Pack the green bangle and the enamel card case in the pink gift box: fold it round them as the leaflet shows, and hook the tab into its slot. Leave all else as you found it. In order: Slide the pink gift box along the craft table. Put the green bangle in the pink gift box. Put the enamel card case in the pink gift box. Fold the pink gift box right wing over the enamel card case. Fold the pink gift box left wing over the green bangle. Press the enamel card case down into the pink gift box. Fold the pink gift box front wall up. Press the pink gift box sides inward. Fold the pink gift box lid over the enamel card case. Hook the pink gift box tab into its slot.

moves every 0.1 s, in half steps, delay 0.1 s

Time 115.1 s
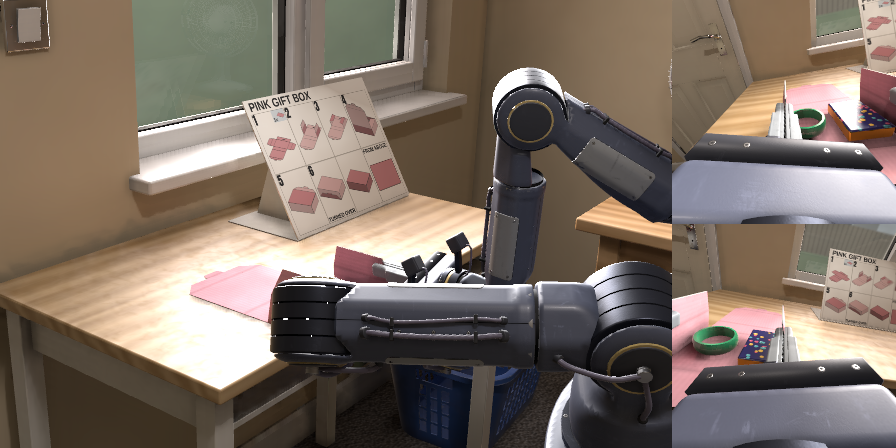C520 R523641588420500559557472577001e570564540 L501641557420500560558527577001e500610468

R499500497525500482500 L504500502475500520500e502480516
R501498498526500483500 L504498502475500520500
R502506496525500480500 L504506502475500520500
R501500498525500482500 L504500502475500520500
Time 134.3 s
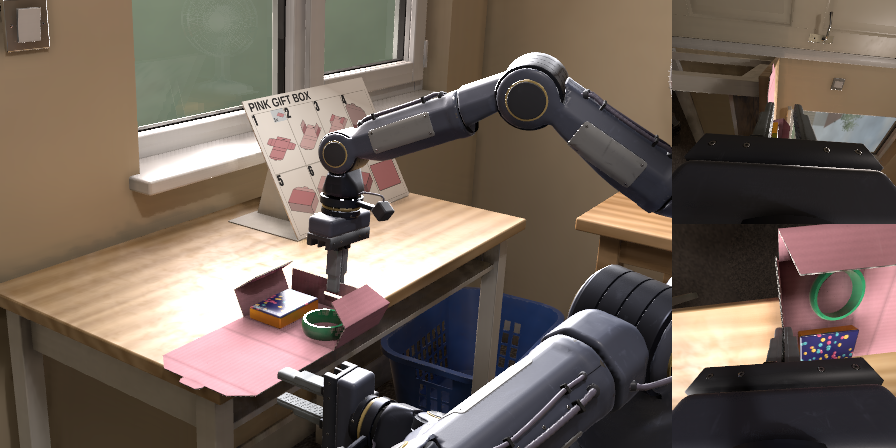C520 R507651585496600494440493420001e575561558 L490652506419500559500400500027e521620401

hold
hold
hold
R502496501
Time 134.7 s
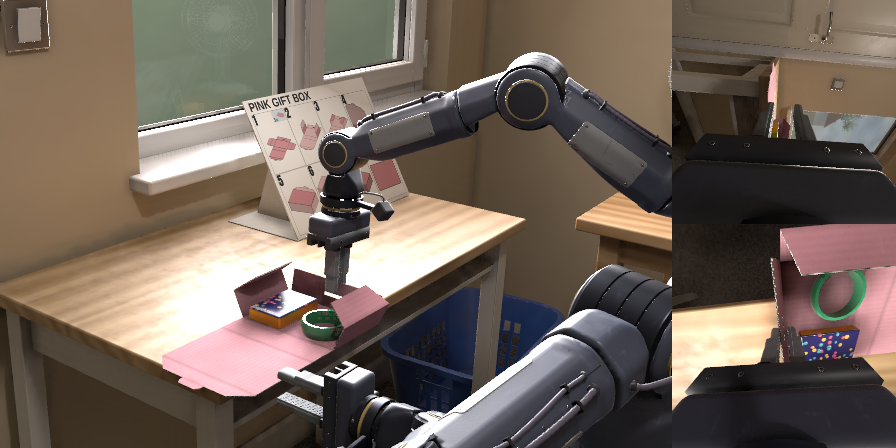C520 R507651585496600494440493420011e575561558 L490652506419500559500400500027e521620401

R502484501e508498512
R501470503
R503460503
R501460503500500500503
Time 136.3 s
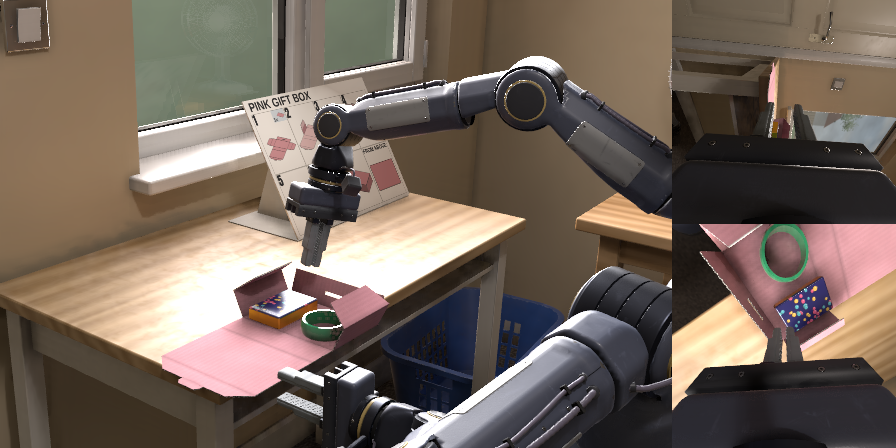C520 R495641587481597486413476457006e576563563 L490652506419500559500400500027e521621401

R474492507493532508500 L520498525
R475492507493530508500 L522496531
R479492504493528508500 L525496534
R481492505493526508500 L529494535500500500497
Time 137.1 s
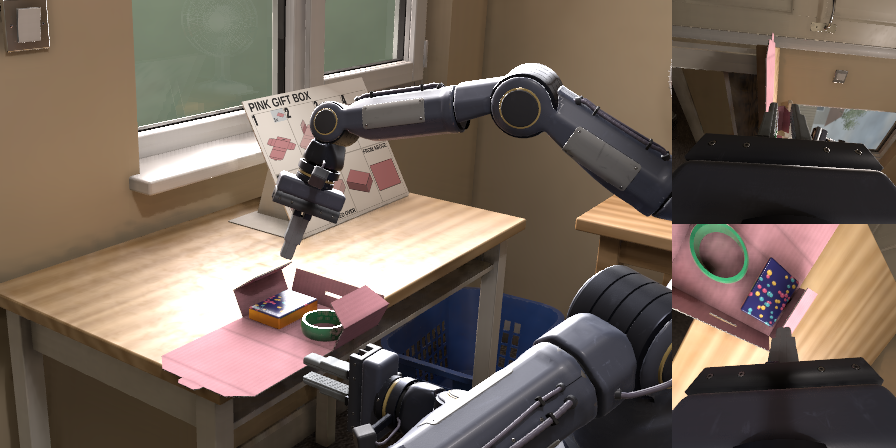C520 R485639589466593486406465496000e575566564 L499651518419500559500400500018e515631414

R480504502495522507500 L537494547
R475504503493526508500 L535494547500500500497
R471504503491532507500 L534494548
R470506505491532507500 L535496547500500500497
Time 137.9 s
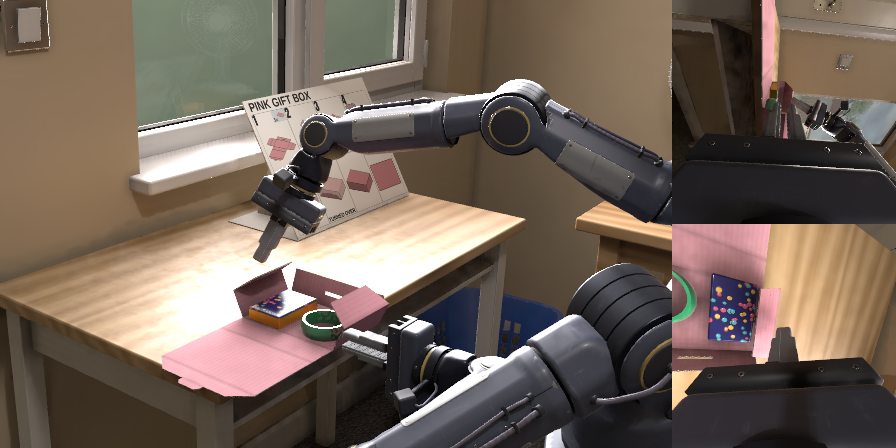C520 R474641591453588492416459536000e571572563 L512649537419500559499400500009e512647440

R477506504493526508500 L531494541
R483506504495520507500 L528494537500500500497
R494514500497512503500 L527496535e496500559
R503522497 L526496532e490484563
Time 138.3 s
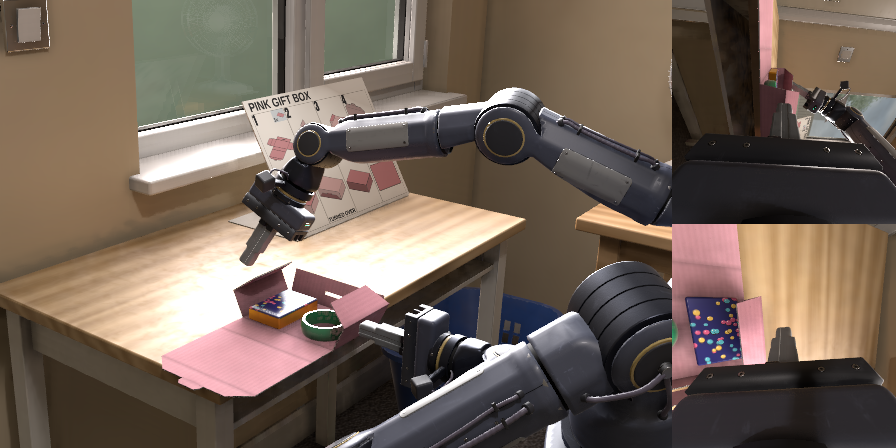C520 R469643591448586496426457552000e569575561 L518649546419500559500400499000e513651453

R508526497 L519496527
R509524495 L517496522
R508516497 L512498513
hold
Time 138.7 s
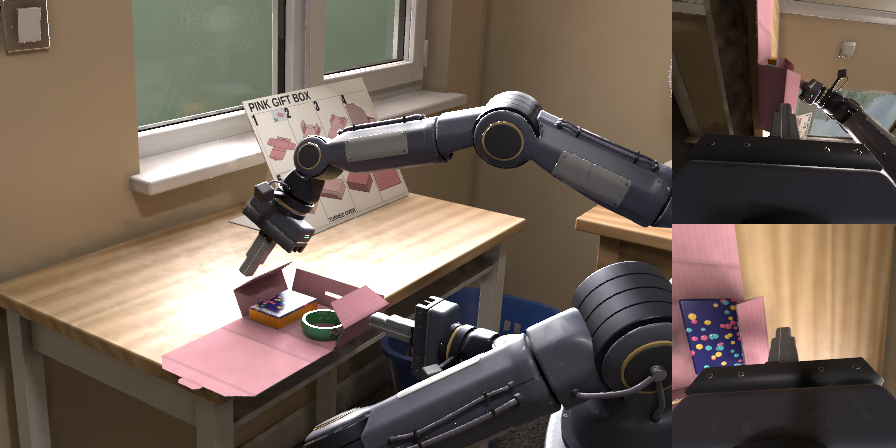C520 R469648591448585497427458554000e569576561 L522648551419500559500400499000e512649463

hold
hold
hold
R509500493 L491498507
R516502487 L479498513
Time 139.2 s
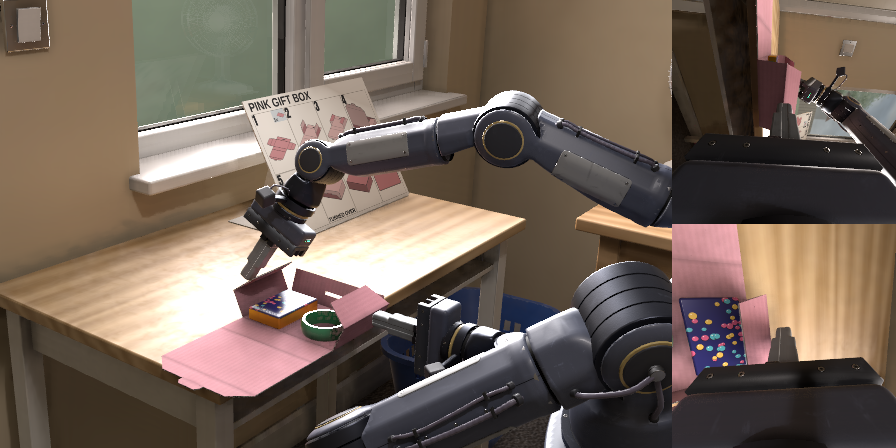C520 R470649591448585497427458554000e569575561 L523648552419500559500400500000e513649464

R520500482 L476498516
R521496485 L481498514
R521494485 L484500513e490484503
R524498484e506478485 L482500512e486476507
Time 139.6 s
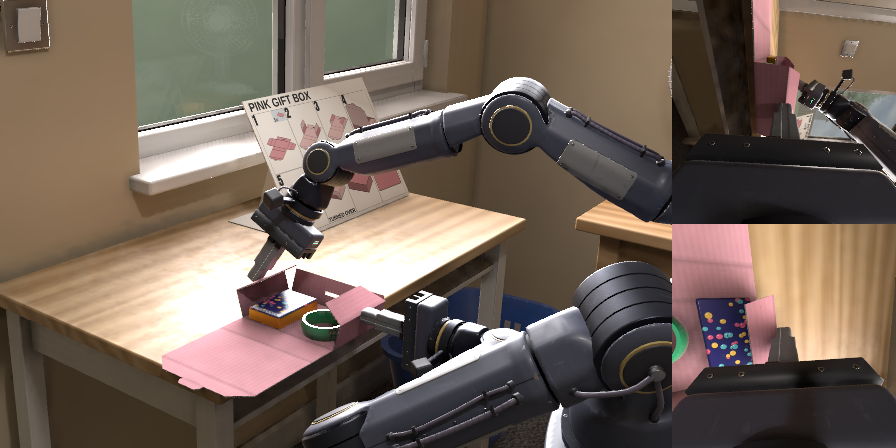C520 R473648588448585497427457554000e570570559 L518648555419500559500400500000e512648464

R522500483 L484498513e485472509
R521502485 L487498512e487476510
R521502487 L488498513
R521506485 L487498510
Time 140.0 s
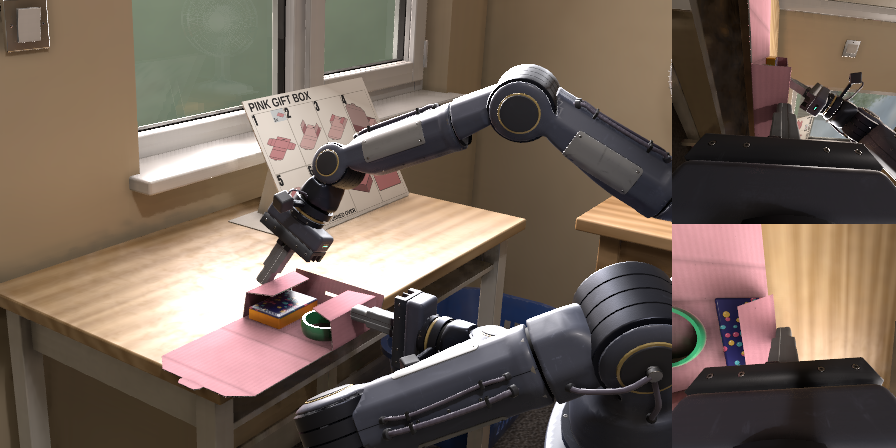C520 R477649585448585497427457554000e572565557 L514648558419500559500400500000e509643465

R517504490 L488496508
R513504490 L491498507
R509502493 L493500506
R506502496
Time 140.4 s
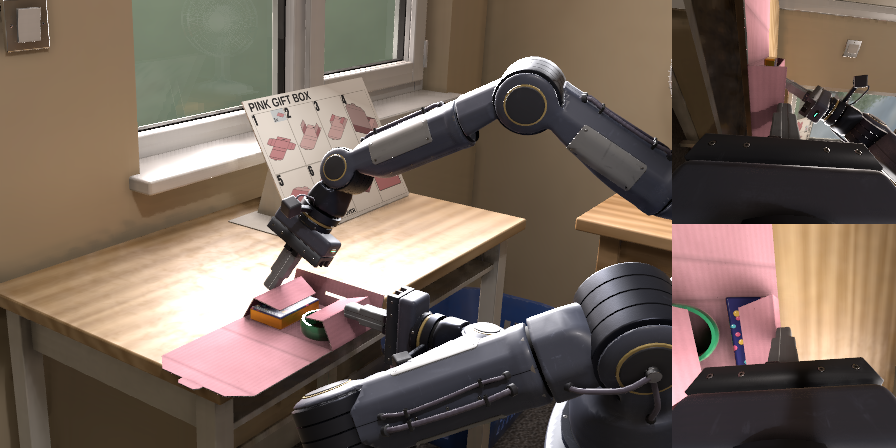C520 R480650583448585497427457554000e574562556 L512648560419500559500400500000e508642466

L499498502
hold
hold
hold
R497496503 L508500497
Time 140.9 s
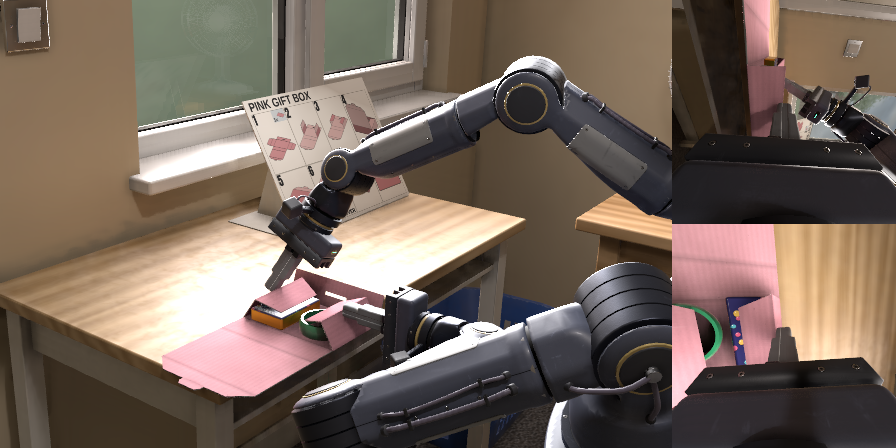C520 R480650582448585497427457554000e574562556 L512648560419500559500400500000e508641466

R491492507 L514500493
R485490511 L518500488
R481490514 L519500486
R478492517 L520500482
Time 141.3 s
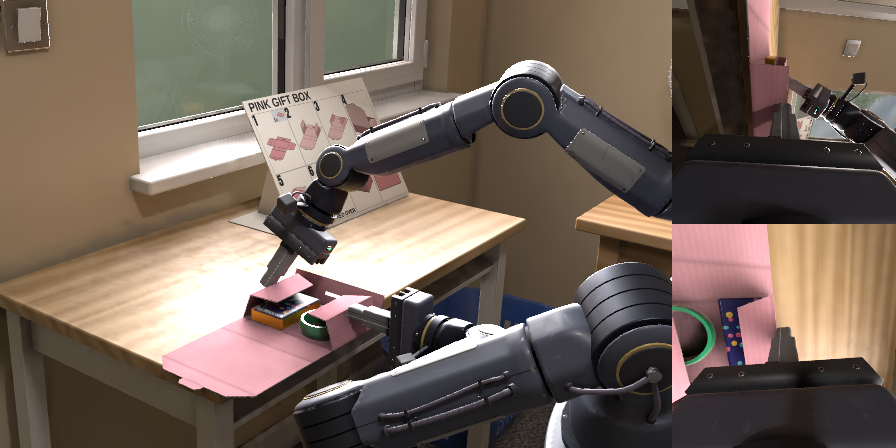C520 R478649584448585497427458554000e573564556 L514648558419500559500400500000e508642466

R476492521 L525498482
R477494519 L531498478
R482488517 L531498472500500500514
R493472512 L510500459500500500508
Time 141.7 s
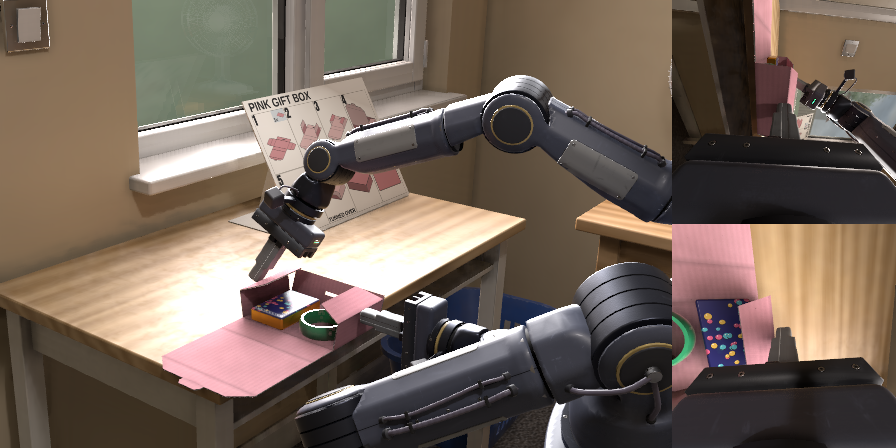C520 R473648588448586497427458554000e571569558 L519648554420500559500400500000e509643466

R503452510 L482504448500500500511
R508442507 L467506439
R510446508 L464506440500500500512
R513466505494498504500 L464506451
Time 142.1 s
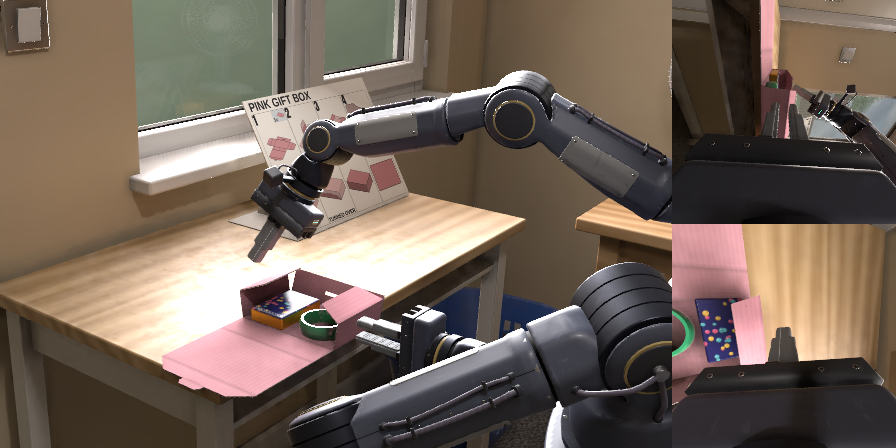C520 R473639590448585497427458554000e572568559 L516649543420500560500400500007e507641456

R518486503487498505500 L465508460500500500504
R523496503480496507500 L462510461
R525496502477494508500 L457514457
R530494499475494509500 L449514449
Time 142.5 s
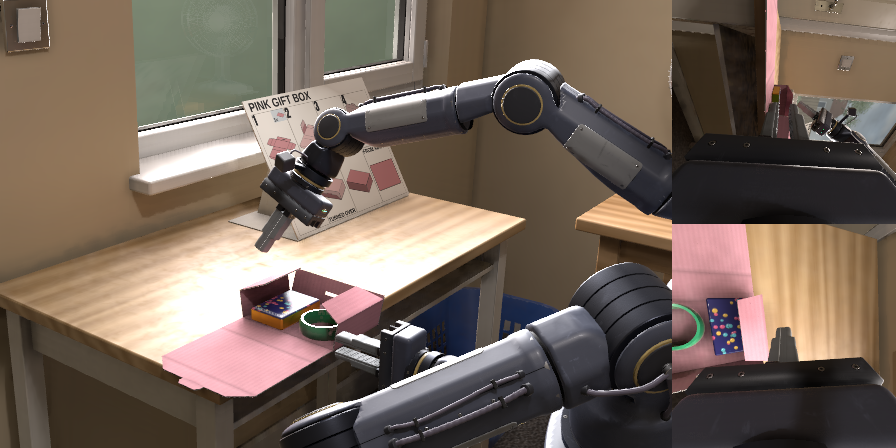C520 R476636591445583488428460556000e575564564 L508651534420500560499400500014e506635442

R533492498473494508500 L445514445499500502505
R535490499472494510500e529494546 L440514441
R536490502469492511500 L442516442500500500500
R539490499467492512500 L441514439
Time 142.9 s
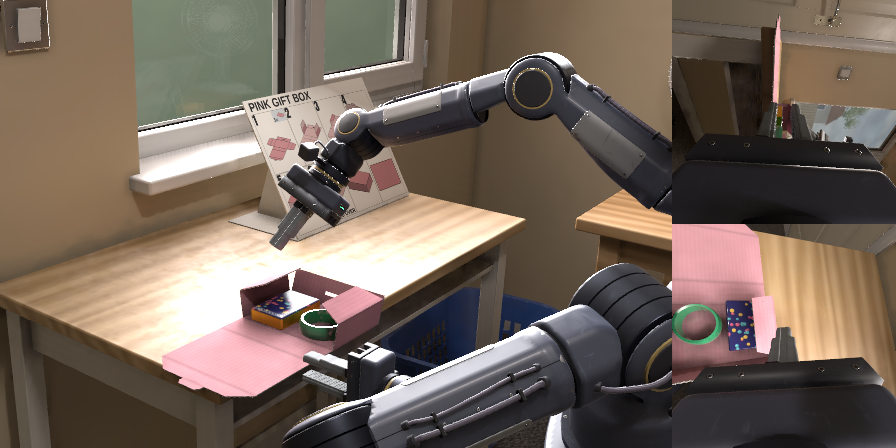C520 R482635590441575470428466560000e581562573 L496655523420500560500400500019e507626427

R540488501465492512500 L444512442500500500504
R541490500465492512500 L448510447
R542490502464492514500 L451510450
R542488502464492514500 L457508457
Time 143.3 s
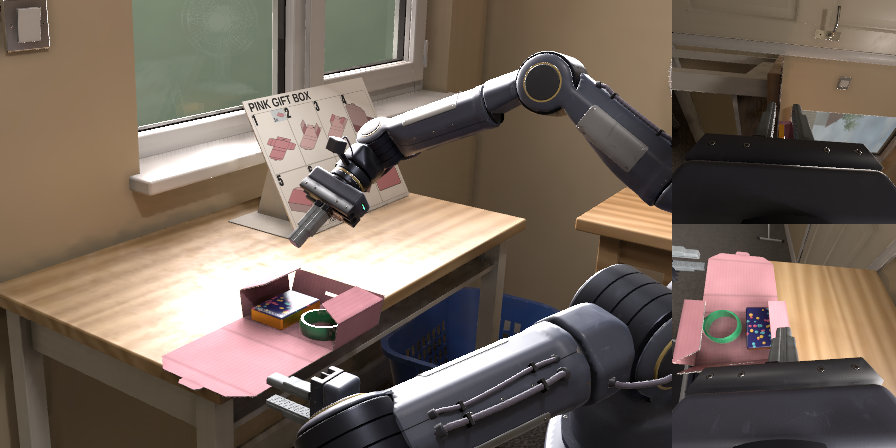C520 R490633591437560451427475563000e588563584 L484658512420500560500400500023e511617414

R544486503462492513500 L464506466
R542486502464490514500 L482502482
R544488503464492514500 L494500493500500500504
R542488504467492512500e519532534
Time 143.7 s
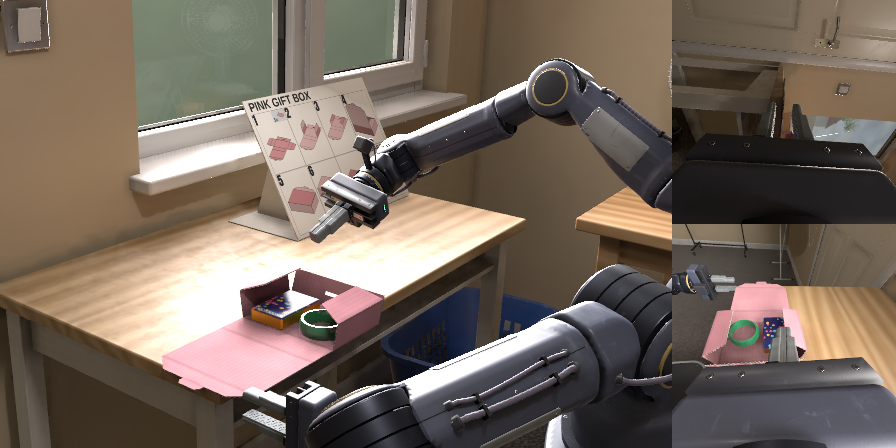C520 R498630591436539434425485564000e595568594 L478659506420500560500400500023e514612409

R542488502468492511500
R542488504469492511500 L502498501500500500497
R539488505471494512500
R535490505474494511500
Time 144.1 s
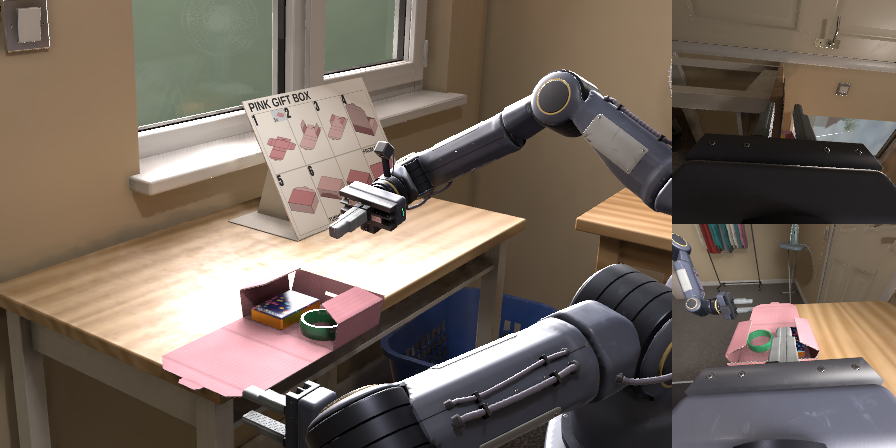C520 R506628592437519425423493563000e599573601 L478659506420500560500400500025e514612409

R531492504477494508500
R526490504480494507500
R524492503483496506500
R514496502490498504500
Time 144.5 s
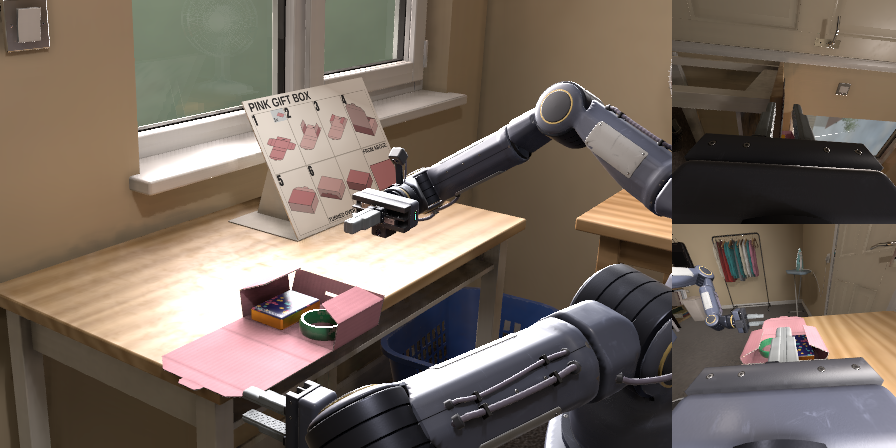C520 R512626593439503421421498561000e603579605 L478659506420500560500400500024e514612409

hold
hold
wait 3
R502500496
hold
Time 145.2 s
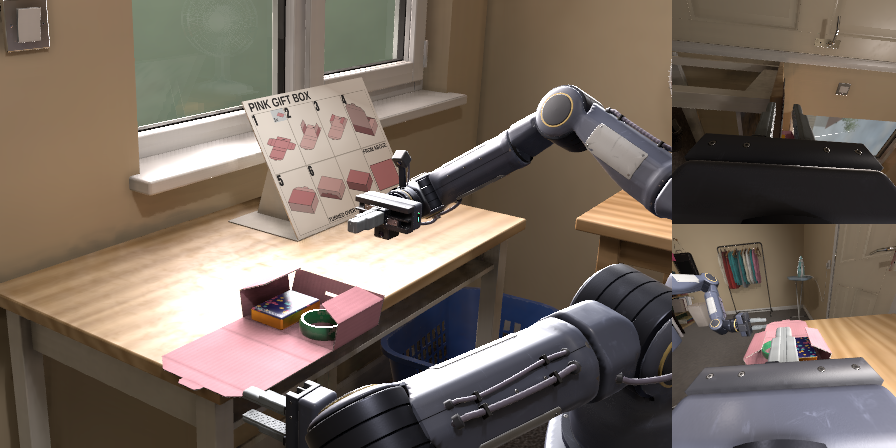C520 R513626593440500420420499560000e603581606 L478659506420500560500400500024e514612409

hold
hold
L494498504500500500503
L485498511500500500496
L478498517
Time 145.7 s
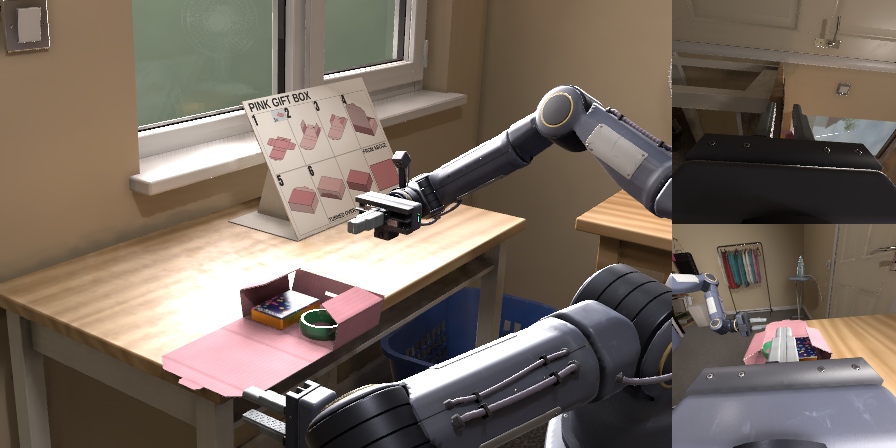C520 R513626593440500420420499560000e603581606 L478659506420500560500400500024e513612409

L476498521500500500496
L474498522
L472498521500500500496
L476500516500500500496
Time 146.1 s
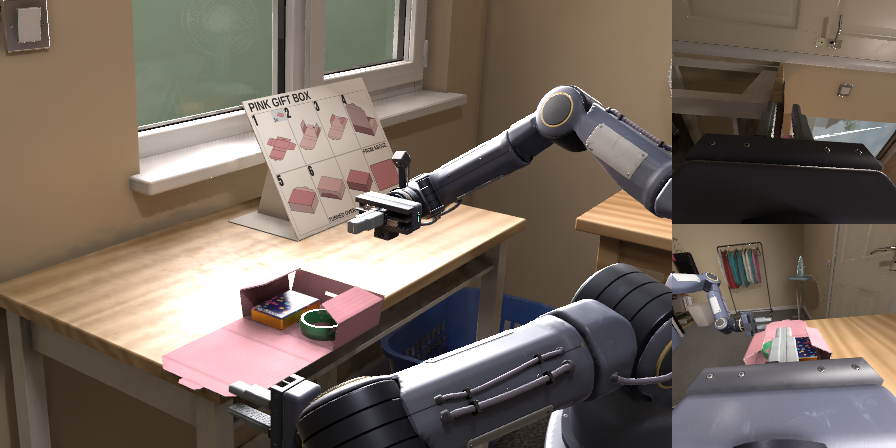C520 R513626593440500420420499560000e603580606 L472659510420500560500400500023e511612413

L482500512
L491498507500500500496
L498498504500500500497
L502498501
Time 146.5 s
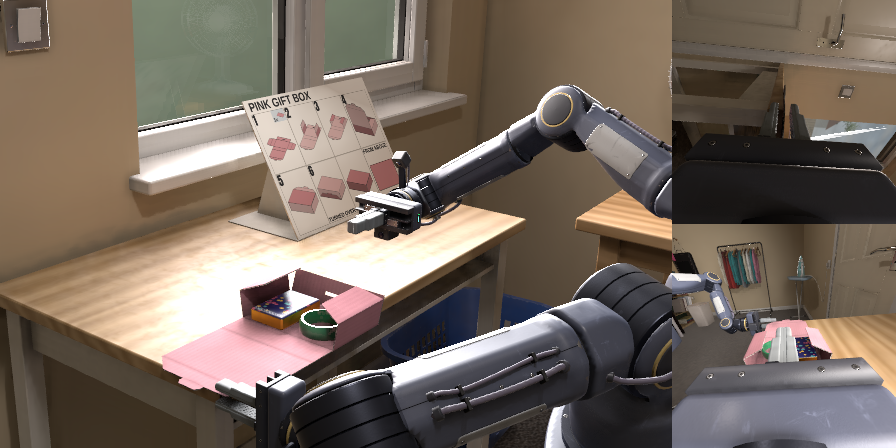C520 R513626593440500420420499560000e603580606 L468659513420500560500400500019e510612415

hold
L503498499500500500496
hold
L501498498500500500497
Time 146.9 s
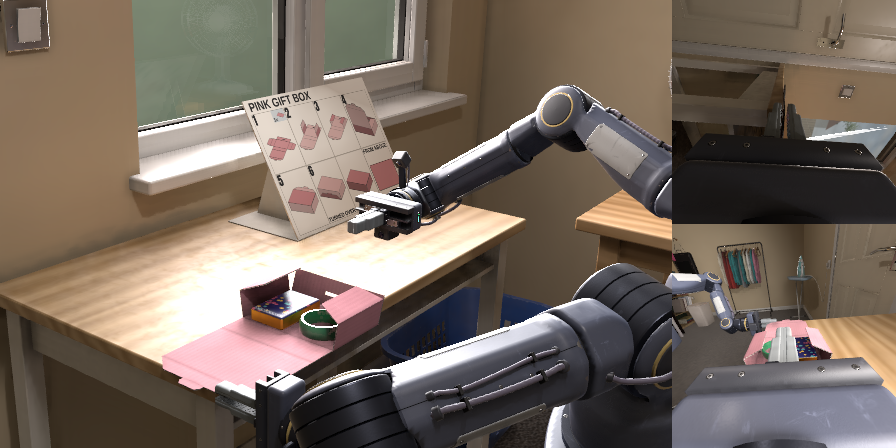C520 R513626593440500420420499560000e603580606 L468659513420500560500400500008e510612416

L500498500
L500498500499500502497
hold
hold
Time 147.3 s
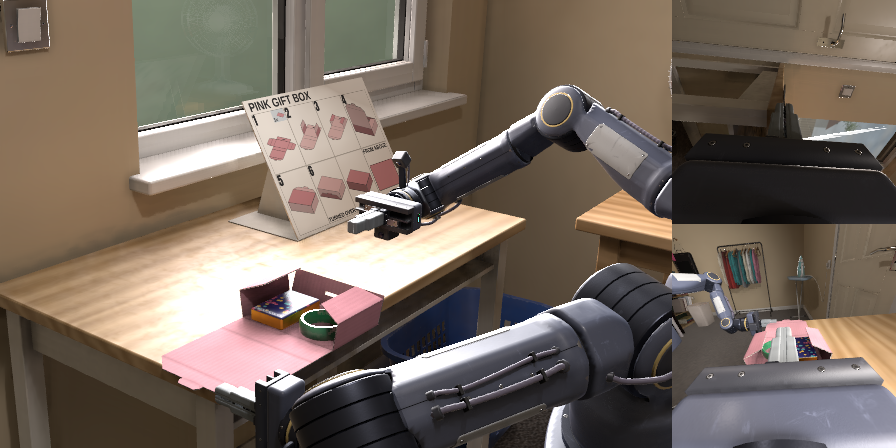C520 R513626593440500420420499560000e603580606 L468659513420500560500400500001e510612416

L503498499500498500505
L503498499500498500490
hold
hold
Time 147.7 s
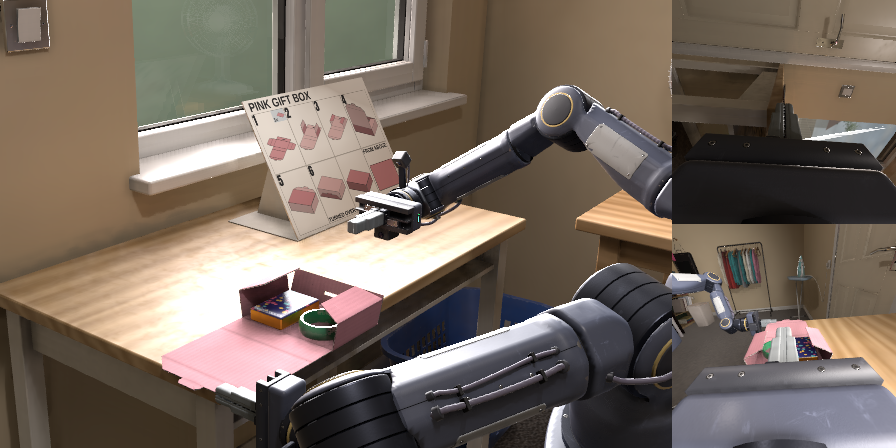C520 R513626593440500420420499560000e603580606 L468659513420500560500400500001e510612416

L500498500500500500505
hold
L502498501500500500490
L503498499500500500505
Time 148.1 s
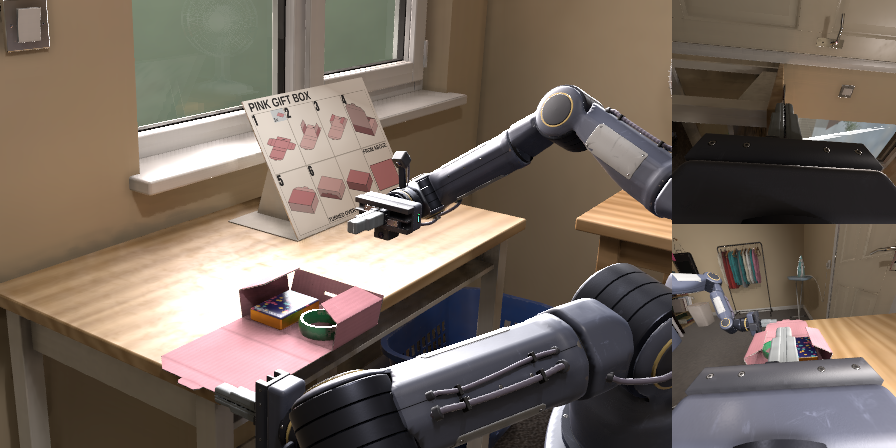C520 R513626593440500420420499560000e603580606 L468659513420500560500400500001e510612416

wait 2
L503492499497500503500
L503484499493500506500
L502474501488500508500
L504464502484500513500
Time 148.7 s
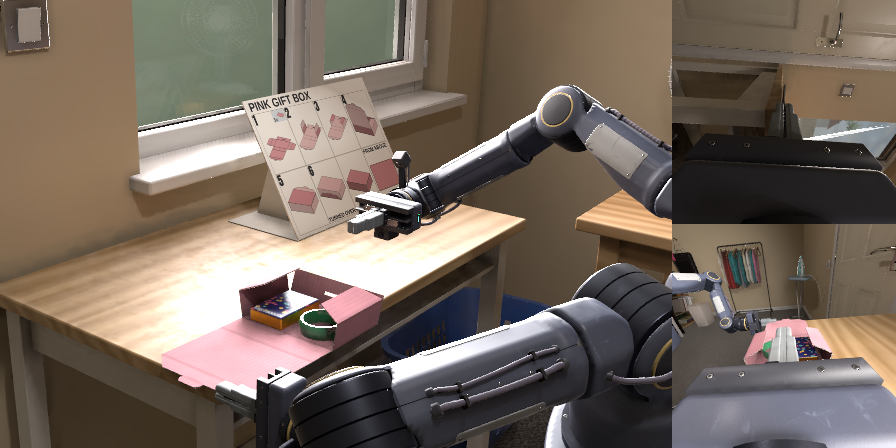C520 R513626593440500420420499560000e603580606 L468658513420500560502400502001e509610416

L505454504481500516500
L506448507475500518500
L511440511472500521500
L515436517471500525500
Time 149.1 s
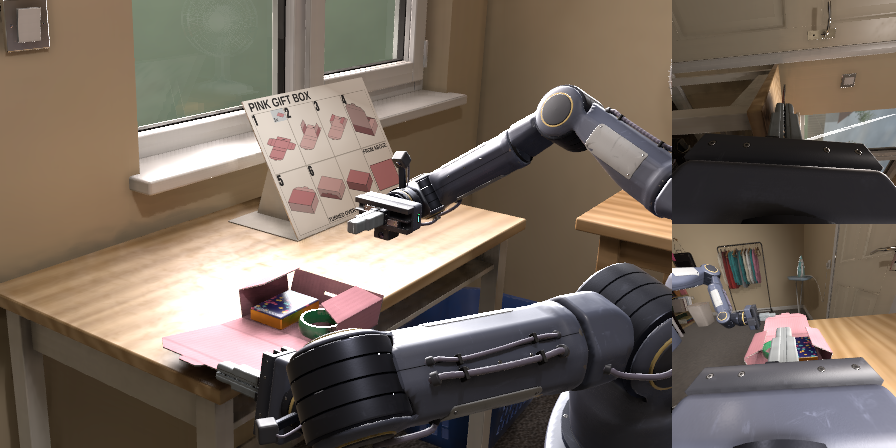C520 R513626593440500420420499560000e603580606 L469649514420500560512402516001e508601418

L518436520468502526500
L517440522468502526500
L520442525469500524500
L521444528471500523500
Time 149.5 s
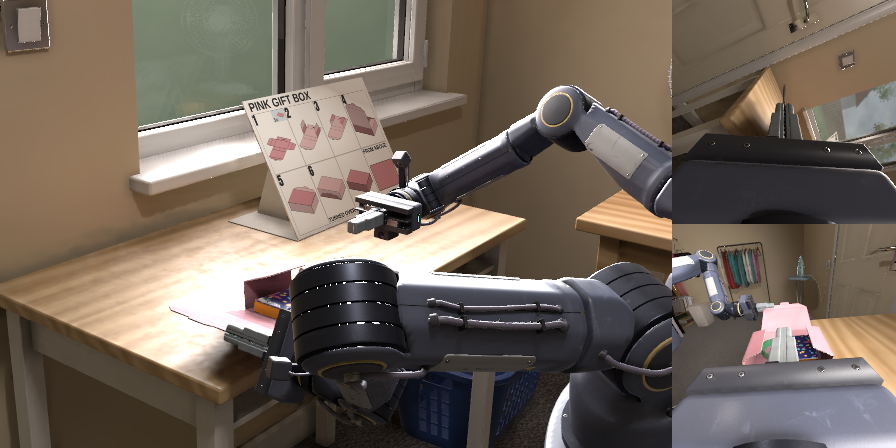C520 R513626593440500420420499560000e603580606 L472637518420499560529412537001e508586424

L525444529471500523500e505446536
L525448529471500523500
L528452533471502523500
L526456537471502523500
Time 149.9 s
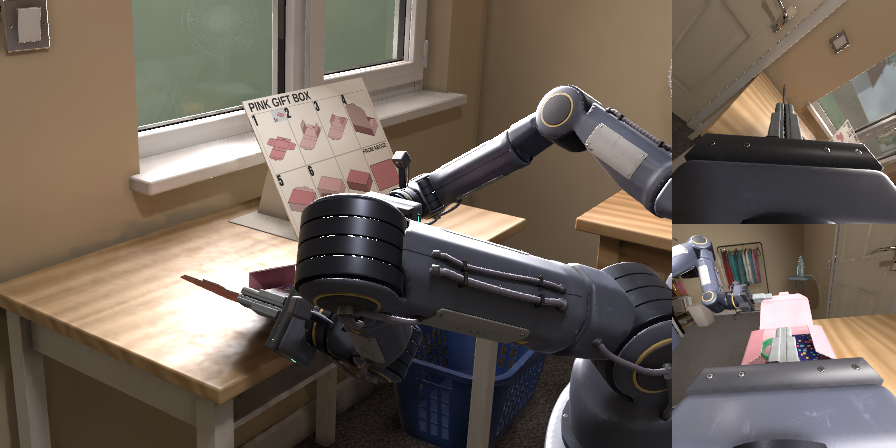C520 R513626593440500420420499560000e603581606 L476626523420500560541427554001e509574431

L530460538471500523500
L533462541471500523500
L535466540471500523500
L535468540471500523500
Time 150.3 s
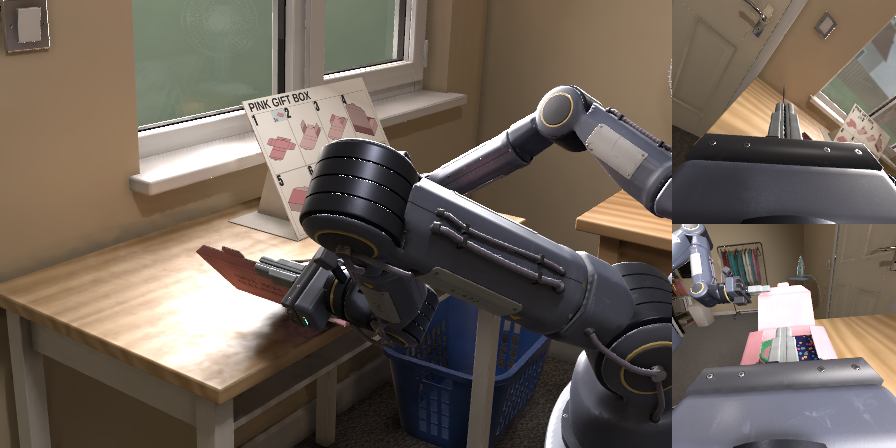C520 R513626593440500420420499560000e603580606 L482618531420499560551447567001e510565441

L535472542472500521500
L534476544472500521500
L537480547471500523500
L538484546471502523500e506492554
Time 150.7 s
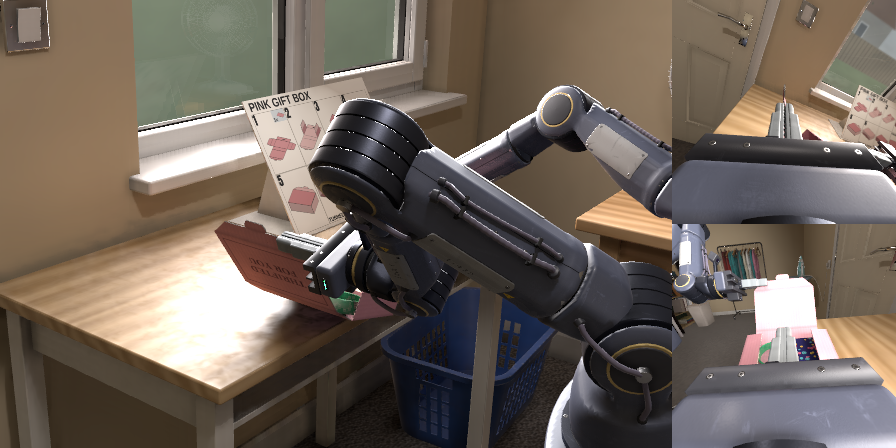C520 R513626593440500420420499560000e603580606 L488612540420500560557470576001e513559453

L535488540475502520500
L528492531481500516500
L523496524487500512500
L515498517491500507500
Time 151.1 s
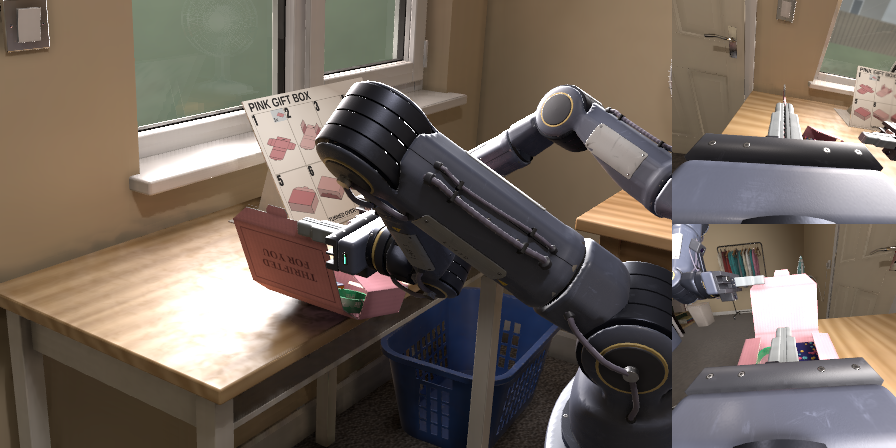C520 R513626593440500420420499560000e603580606 L495610549420499561560492579001e514557463

L508498507494500504500
hold
L501498498
hold
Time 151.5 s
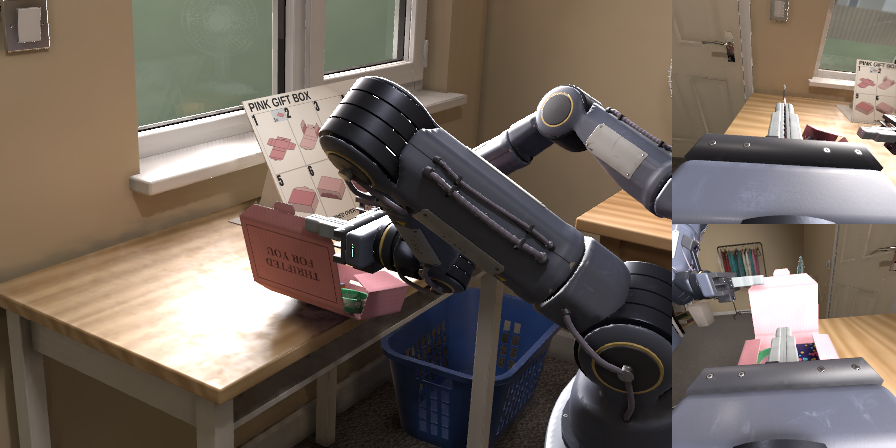C520 R513626593440500420420499560000e603580606 L497610551420499560560498580001e515557466

hold
hold
L501498498
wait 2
L501498498496500505500
L503498499490500509500
L504500502484500513500
L507500505478500517500
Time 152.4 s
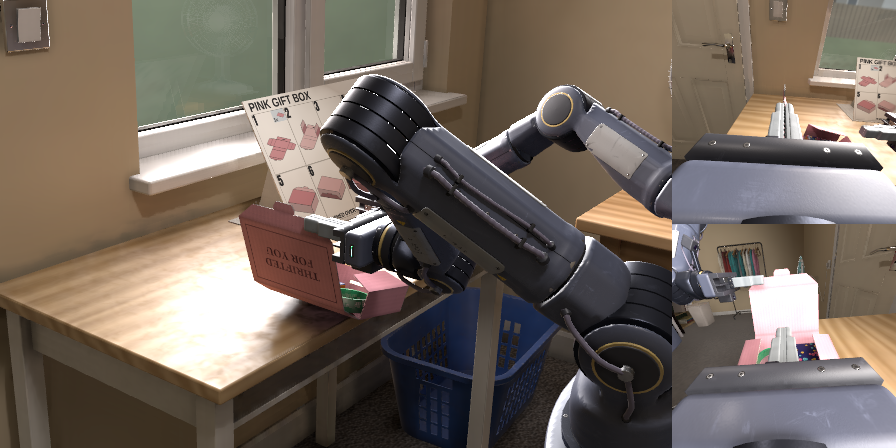C520 R513626593440500420420499560000e603580606 L497610551420499560560502580001e515556466

L507500505474500522500
L507500503471502523500
L506500502469500524500
L506500502469500524500
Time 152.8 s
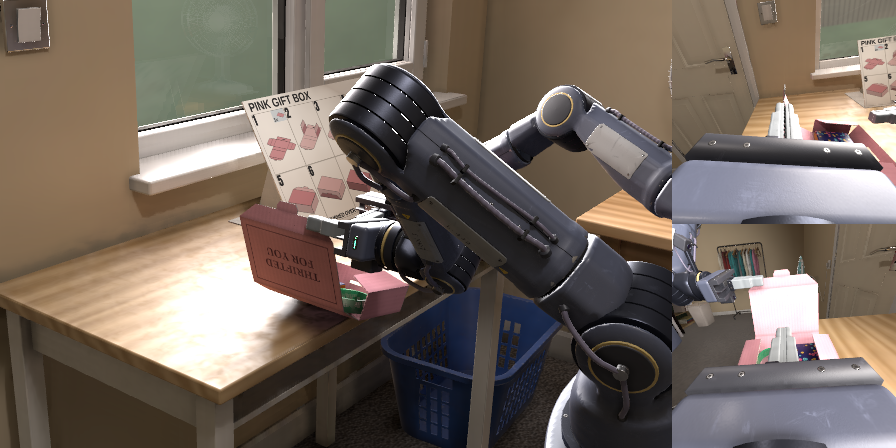C520 R513626593440500420420499560000e603580606 L498610552421499561559523577001e518554470

L505500504471500523500e509494515
L505502504471500523500
L505504504469500522500
L505504504469500524500
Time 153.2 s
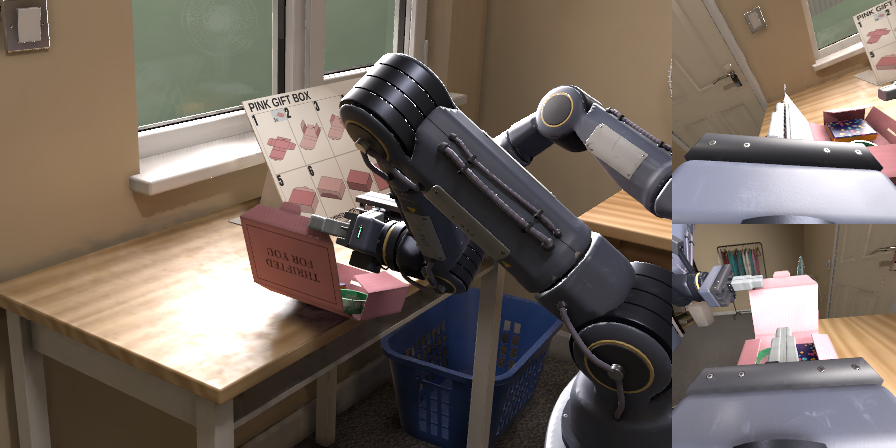C520 R513626593440500420420499560000e603581606 L498611553421499561553548570001e520552473

L506504502469500524500
L506502502469500524500
L506502502469500522500
L504504502471500523500
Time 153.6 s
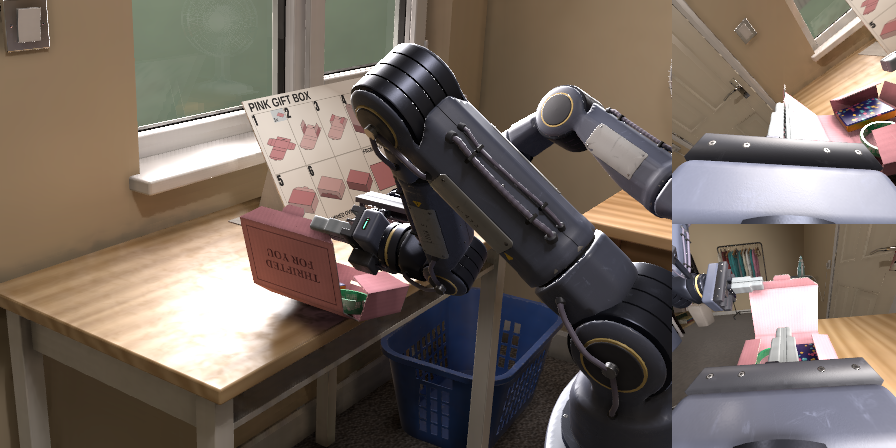C520 R513626593440500420420499560000e603580606 L499612554421500561543570557001e523549477

L504504502471500523500e507498516
R501498498 L504504502469500522500
R497492492 L504504502469500524500
R493488486 L502506501469500524500
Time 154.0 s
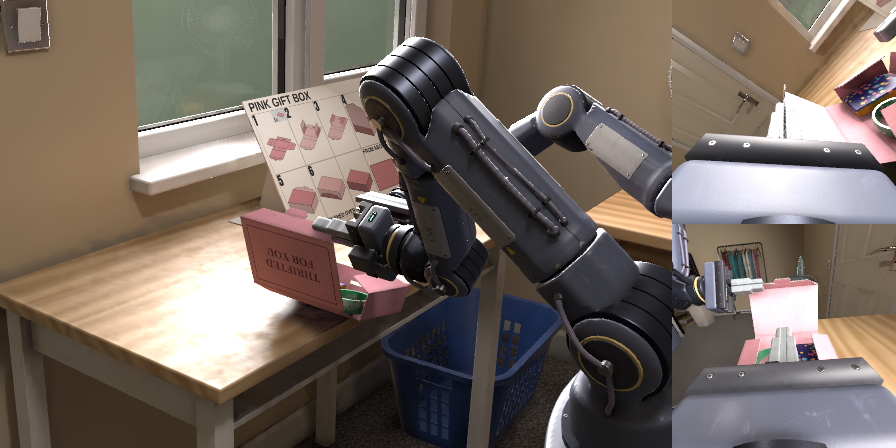C520 R513626593440500420420499560000e603580606 L500613555421500561531586540001e525548480

R489482480 L502506501469500522500
R486478477 L502506501469500522500
R483476474 L503506499471500523500
R483476474 L501506498471500523500
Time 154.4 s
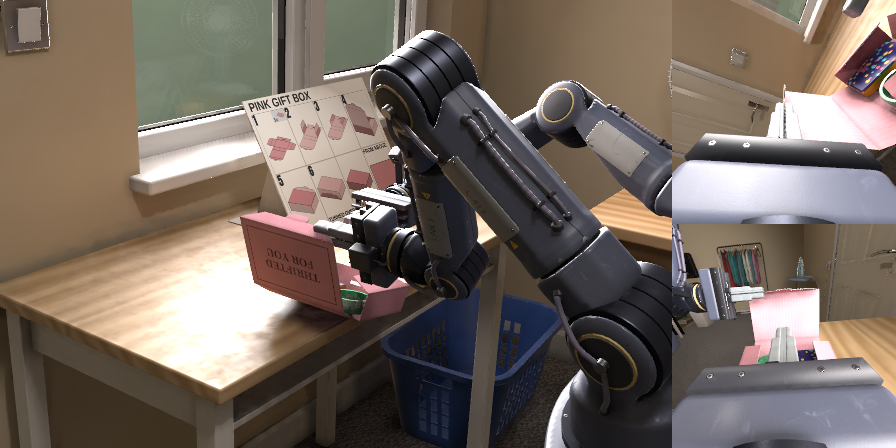C520 R511623590440500420420499560000e603578605 L500614555421500561516597520001e528547484

R483474474 L501504498469500522500
R482472471 L501504498469500522500e508498512
R481474468 L501504498469500522500
R480474470 L501506498469498522500
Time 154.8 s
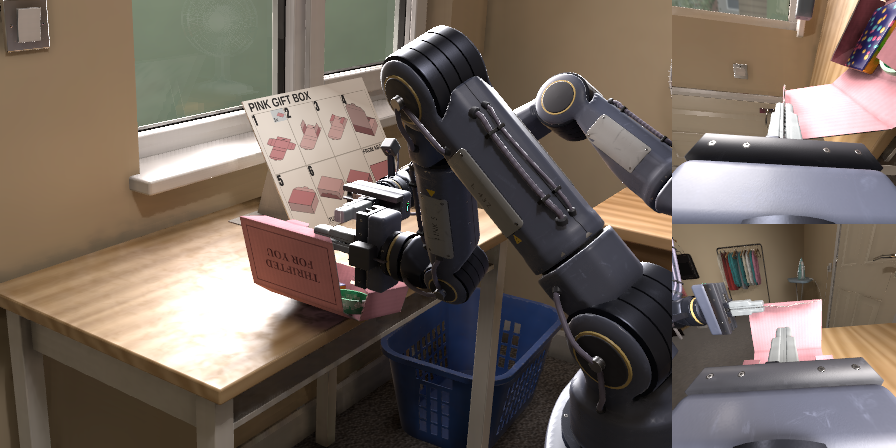C520 R507618584440500420420499560000e601575603 L500615555421500561500600499001e531546487

R480472470e486486481 L503506499469500522500
R483472472 L502506496471500523500
R485474472 L500506496475500520500
R486476477 L502504496479500515500
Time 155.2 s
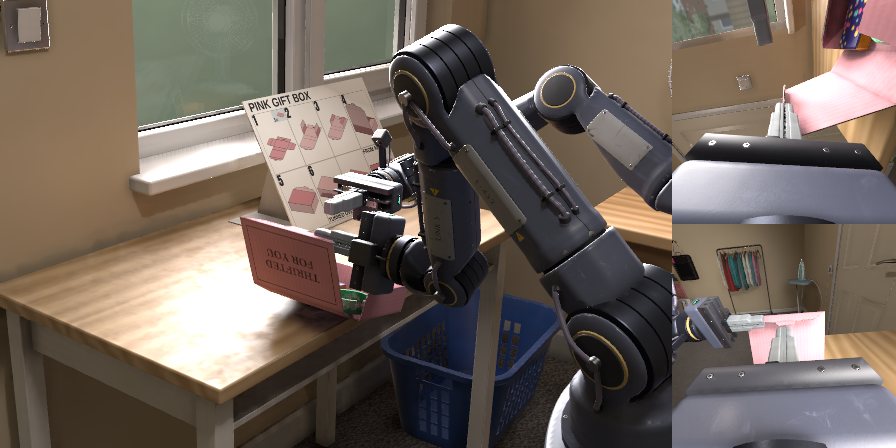C520 R503613579440500420420499560000e599571600 L500617555421501561484596478001e534546490

R489480480 L499504497485500511500
R490484483 L499502497488500508500
hold
hold
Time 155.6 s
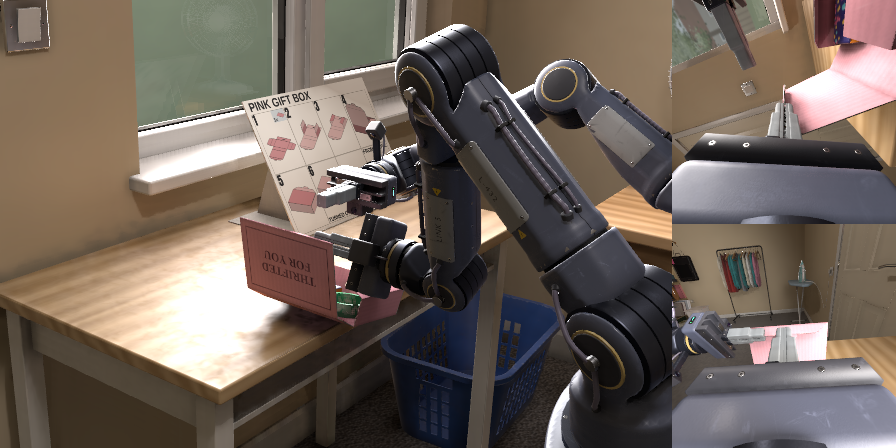C520 R500609575440500420420499560000e599569598 L500618555421501561475591467001e535546491

hold
R495504491 L501500498494498504492
R488508482 L501500498490498509500
R483510474 L501502498487500510500
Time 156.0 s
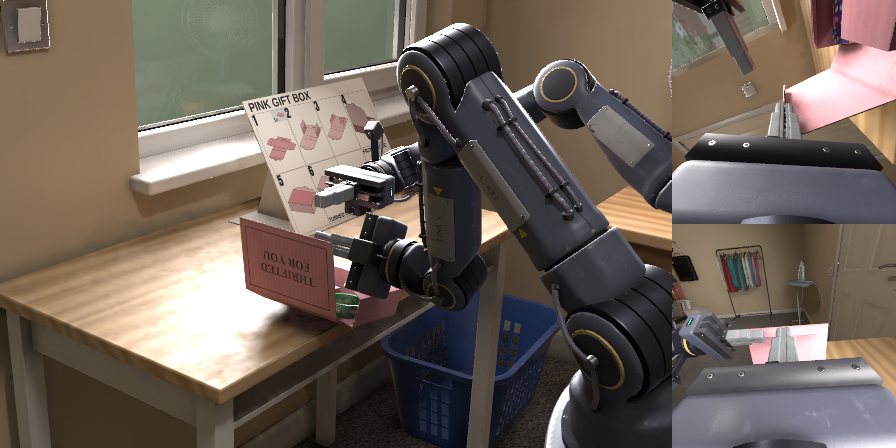C520 R499610574440500420420499560000e598569597 L500618555421501561474590464001e536545492

R481510473 L502500496488500508500
R478514469 L502500496
R479516468
R482512471
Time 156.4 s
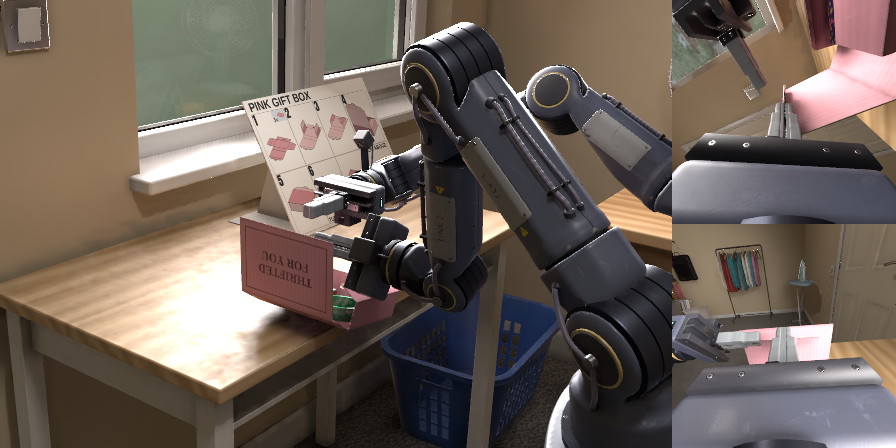C520 R494612568440500420420499560000e595571596 L500618555421501561470586459001e537545493

R488508478
R492504488
R497502497500500500500
hold
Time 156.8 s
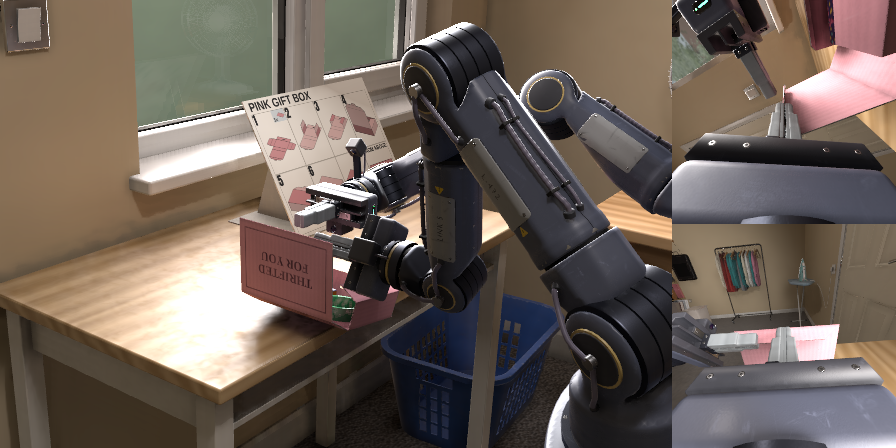C520 R492614564440499420420499560000e592573595 L500618555421501561470586459001e537545493

R503498499
R503500499
R501510498
R500520500
R501522498
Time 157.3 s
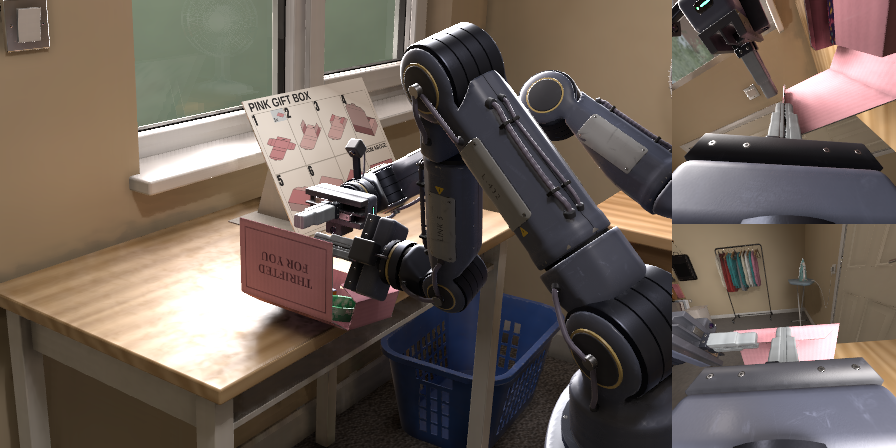C520 R492615564440499420420499560000e592573595 L500618555421501561470586459001e537545493

R501518498
R501514498
R501514498 L503498499499500502500
R500518496 L502496501
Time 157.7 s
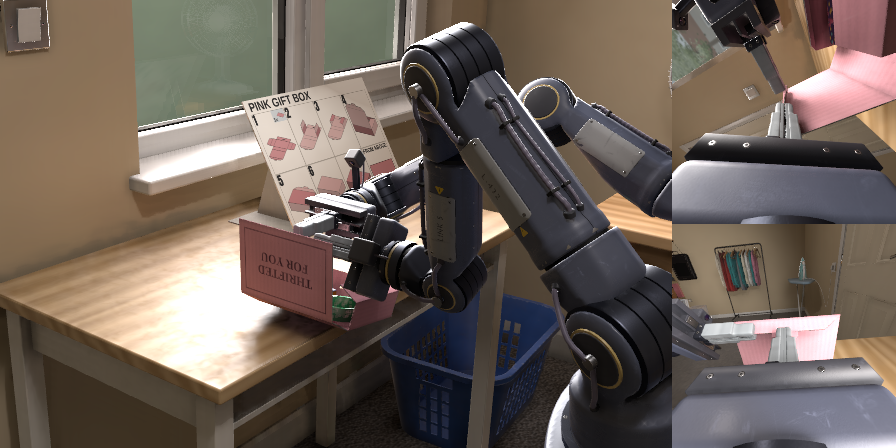C520 R492619564440499420420499560000e591576595 L500618555420501561470586459001e537545493

R496520494
R495518491
R496512490
R495508487
